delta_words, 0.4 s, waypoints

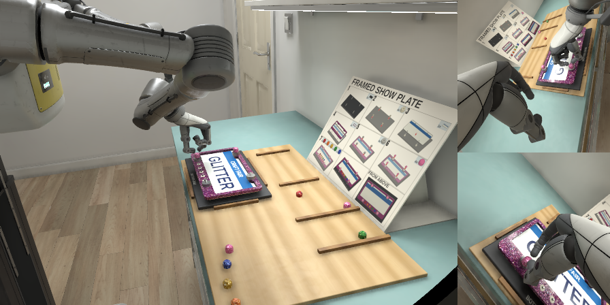R -130 427 1037, 0 100 0, 84 0 54, 0, tips 18 38 122, 19 62 124, 7 47 80, -11 44 71. L -195 289 1235, 0 100 0, -84 0 54, 18, tips 16 -27 122, 17 -75 124, 7 -47 80, -11 -43 72. Base. Camera 500, -3 39 92, 100 7 0

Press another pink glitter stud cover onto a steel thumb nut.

R down 9 open 1t500504501i500496500m499500500r500500500 L close 1t500500500i499500500m500500501r500500500 B500500500
